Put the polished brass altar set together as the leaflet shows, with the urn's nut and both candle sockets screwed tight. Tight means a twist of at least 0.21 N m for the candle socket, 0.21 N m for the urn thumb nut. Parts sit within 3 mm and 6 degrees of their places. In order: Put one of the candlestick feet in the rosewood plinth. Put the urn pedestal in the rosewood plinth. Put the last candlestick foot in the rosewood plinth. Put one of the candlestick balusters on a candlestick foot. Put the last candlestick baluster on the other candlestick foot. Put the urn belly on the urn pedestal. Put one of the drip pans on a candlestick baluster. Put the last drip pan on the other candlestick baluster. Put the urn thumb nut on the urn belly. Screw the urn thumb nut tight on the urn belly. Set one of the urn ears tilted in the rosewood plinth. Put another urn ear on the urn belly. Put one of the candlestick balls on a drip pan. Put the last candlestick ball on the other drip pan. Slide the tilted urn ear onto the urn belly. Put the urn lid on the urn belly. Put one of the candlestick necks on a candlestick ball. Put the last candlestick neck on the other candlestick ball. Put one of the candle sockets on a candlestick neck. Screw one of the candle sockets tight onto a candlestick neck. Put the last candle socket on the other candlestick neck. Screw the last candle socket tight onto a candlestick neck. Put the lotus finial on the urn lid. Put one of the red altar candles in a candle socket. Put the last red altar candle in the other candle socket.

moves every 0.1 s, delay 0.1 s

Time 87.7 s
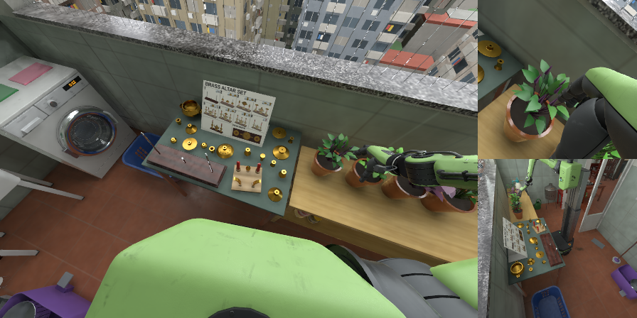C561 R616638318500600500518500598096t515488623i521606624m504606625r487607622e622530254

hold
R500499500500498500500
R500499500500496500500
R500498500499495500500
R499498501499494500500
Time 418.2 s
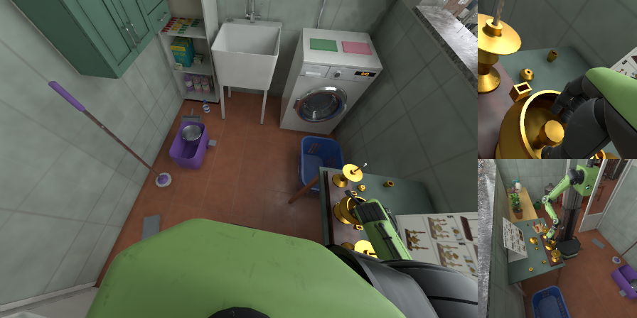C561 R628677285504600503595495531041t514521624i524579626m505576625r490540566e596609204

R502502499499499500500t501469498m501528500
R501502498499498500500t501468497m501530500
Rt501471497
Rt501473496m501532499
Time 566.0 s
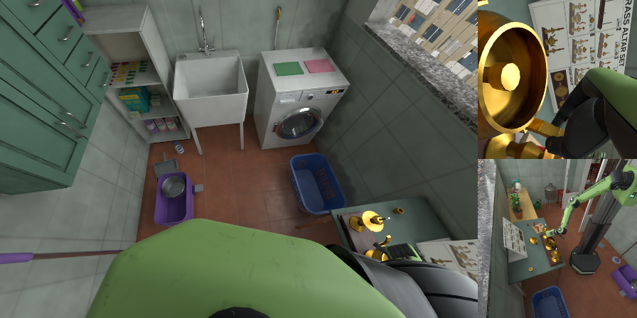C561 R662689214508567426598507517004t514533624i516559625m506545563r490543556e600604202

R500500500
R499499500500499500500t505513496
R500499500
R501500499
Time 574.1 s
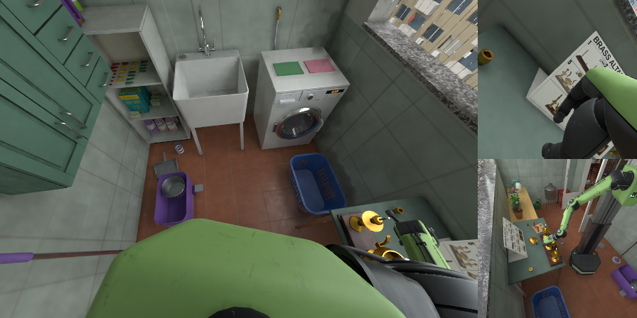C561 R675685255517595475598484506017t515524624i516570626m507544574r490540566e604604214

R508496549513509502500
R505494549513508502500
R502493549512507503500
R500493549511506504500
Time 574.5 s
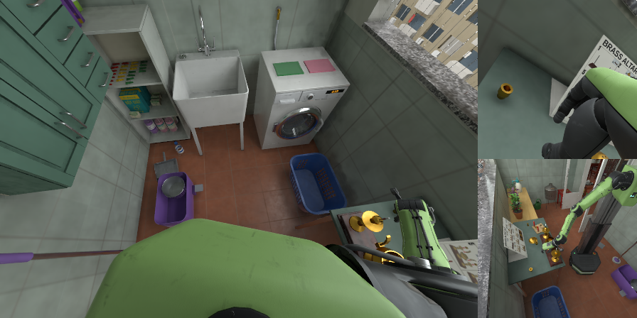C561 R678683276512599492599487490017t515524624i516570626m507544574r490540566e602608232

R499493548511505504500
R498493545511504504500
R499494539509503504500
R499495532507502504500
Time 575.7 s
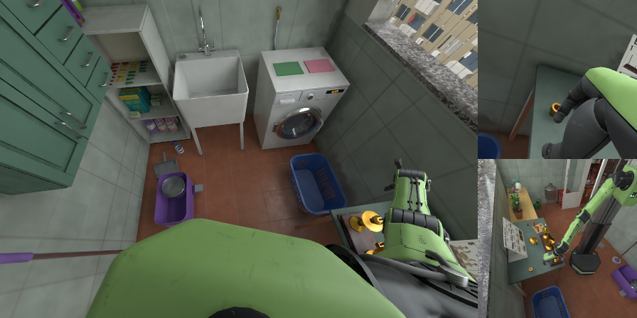C561 R678679306503599513598500479018t515524624i516571626m506544575r490540566e601603258

Rt500469498i506526499m499551546
Rt501477497i506520497m499557529
Ri505511497m502537508
Rm502519500
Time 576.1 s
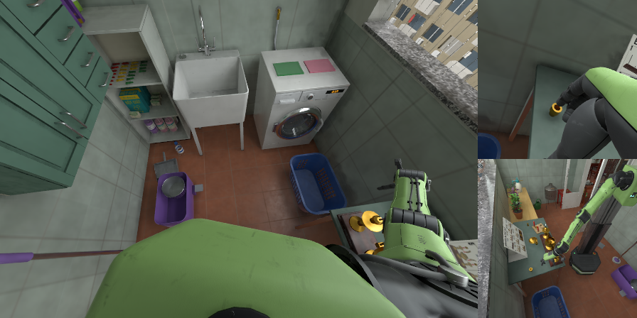C561 R678679306503599513598500479087t515492624i521601626m504588626r490540566e601603258

Rt500499500
Ri501503499
hold
hold
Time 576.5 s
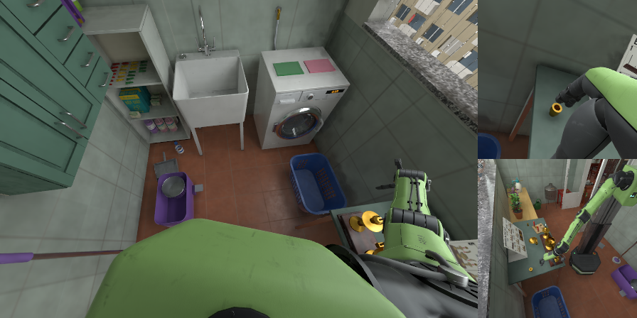C561 R678679306503599513598500479096t515488623i523602625m506606626r490540566e601603258

hold
B500500505
B500500513
B500500524
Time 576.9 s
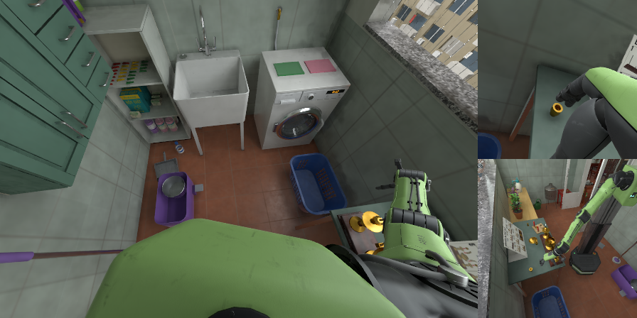C561 R678680306503599513598500479096t515488623i524604625m506606626r490540566e601603258

R499499502 B500500535
R499499502500500500500 B500500544
R499499502 B500500552
R499500501 B500500559
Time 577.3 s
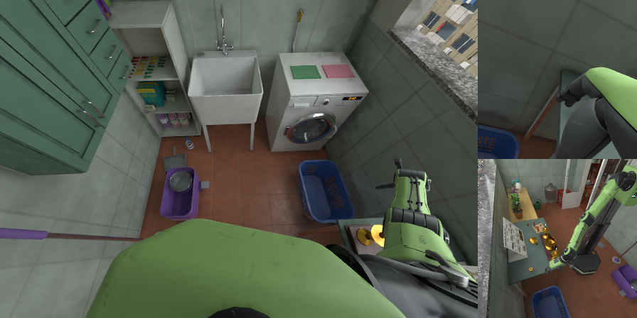C561 R678679306503599513598500479096t515488623i524604625m506606626r490540566e602603256

B500500567
B500500573
R499499501 B500500577
B500500581
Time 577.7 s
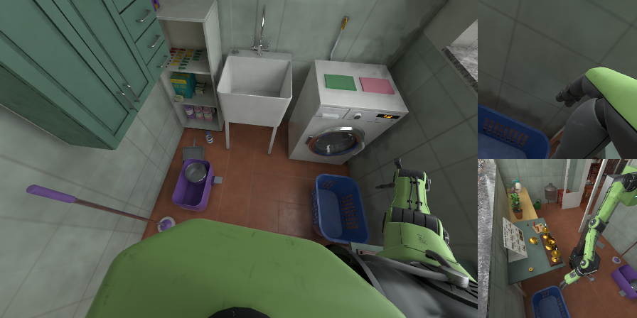C561 R677679307503599513598500479096t515488623i524604625m506606626r490540566e602603256

B500500583
B500500584
B500500584
B500500583
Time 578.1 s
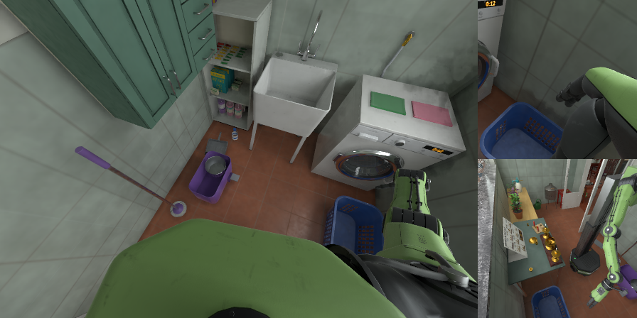C561 R677679307503599513598500479096t515488623i524604625m506606626r490540566e602603255

B500500580
B500500576
B500500570
B500500564
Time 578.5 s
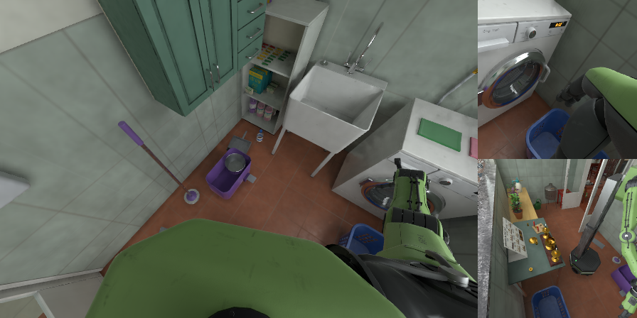C561 R677679306503599513598500479096t515488623i524604625m506606626r490540566e602603255

B500500557
B500500549
R500500499 B500500540
B500500531
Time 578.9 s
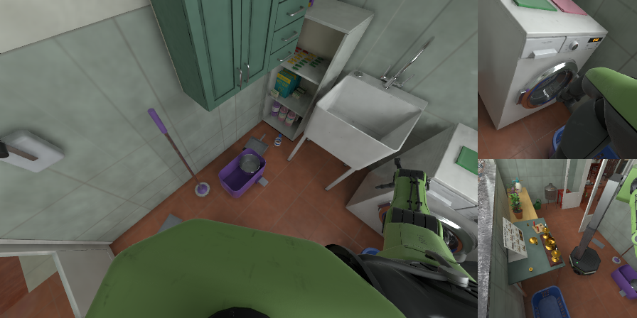C561 R677679306503599513598500479096t515488623i524604625m506606626r490540566e602603256

R501500499 B500500521
R501500499 B500500511
R501500499 B498500502
B494500496
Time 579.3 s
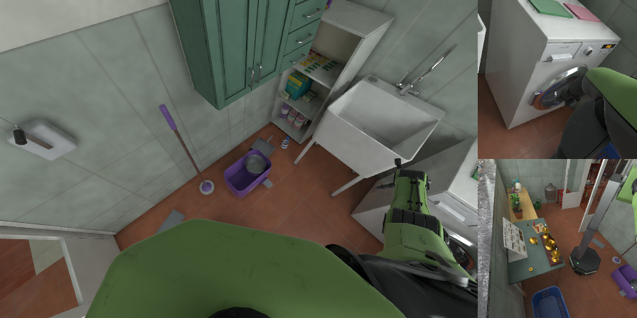C561 R678679306503599513598500479096t515488623i524604625m506606626r490540566e601603258

B487500492
B480500488
B473500484
B467501480
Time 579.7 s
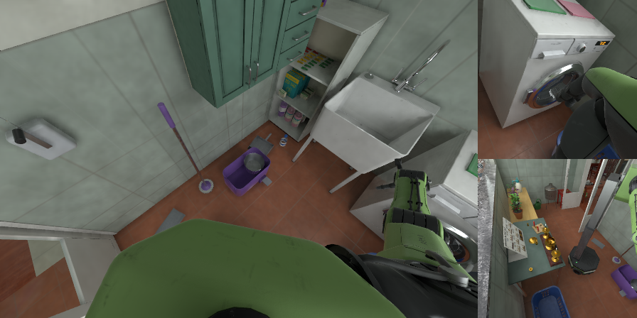C562 R678680306503599513598500479096t515488623i524604625m506606626r490540566e601603259

R500499498 B461501476
B456501475
B451501473
B445502469
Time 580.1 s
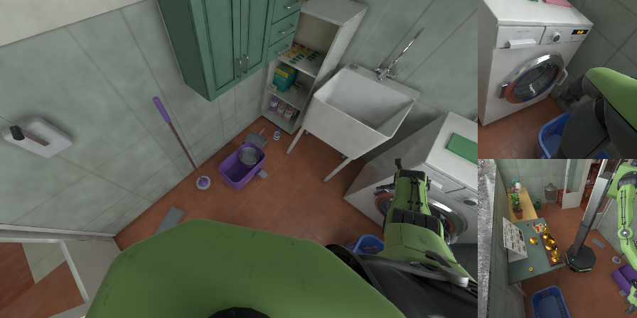C561 R678680306503599513598500479096t515488623i524604625m506606626r490540566e601603261

R499499498 B440502465
B437502464
B434502463
B430503460
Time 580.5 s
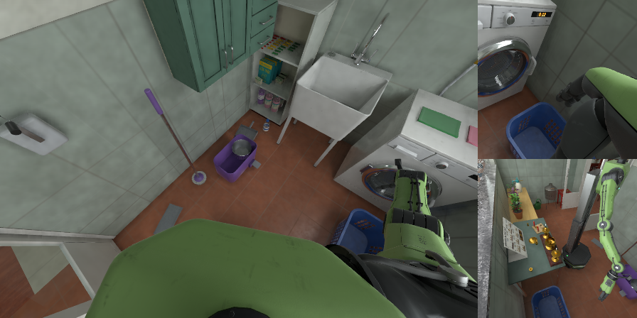C561 R678679306503599513598500479096t515488623i524604625m506606626r490540566e601603263

B427503458
B426503458
B425503458
B424503457
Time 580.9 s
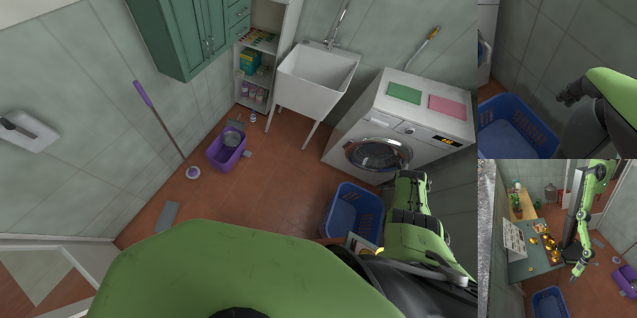C561 R678680306503599513598500479096t515488623i524604625m506606626r490540566e601603263

B424503457
B424503457
B426503458
B428503459
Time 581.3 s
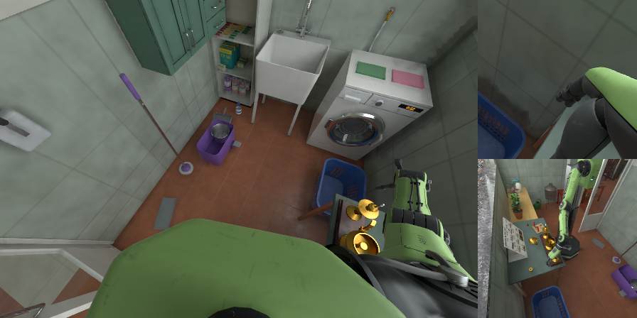C561 R678680306503599513598500479096t515488623i524604625m506606626r490540566e601603263

B430503461
B433503462
B437502465
B441502467
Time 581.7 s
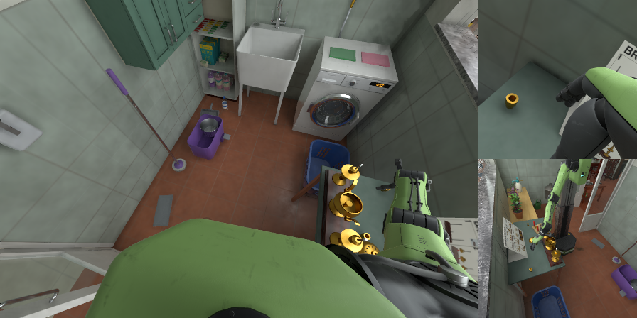C561 R678679306503599513598500479096t515488623i524604625m506606626r490540566e601603263

B445502469
B450502471
R500500501 B455501476
B461501479
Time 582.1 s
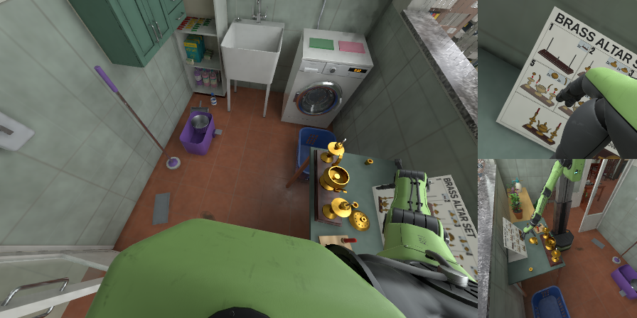C561 R678679306503599513598500479096t515488623i524604625m506606626r490540566e601603262

B467501481
B473501484
R499500502 B479501490
B486501493
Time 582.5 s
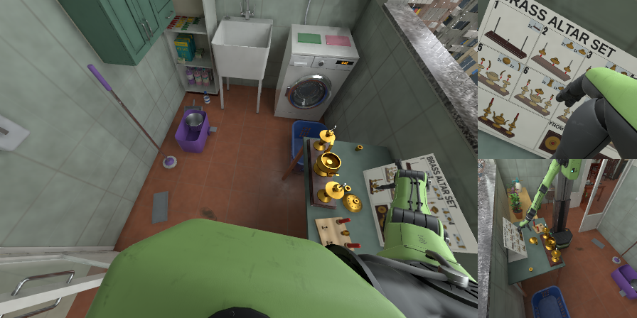C561 R678679306503599513598500479096t515488623i524604625m506606626r490540566e601603260

B493501496
hold
hold
hold
